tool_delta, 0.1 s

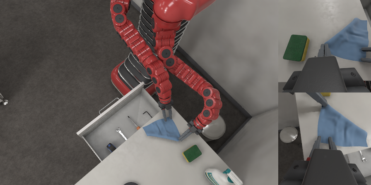R 289 1207 286, 26 78 -58, -92 0 -40, 26. L 359 1191 162, -50 73 -47, -68 0 73, 2. Camera 1395, 9 93 35, 100 -9 0

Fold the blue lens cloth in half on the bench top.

R500502501500500500496 L500500500500500500498
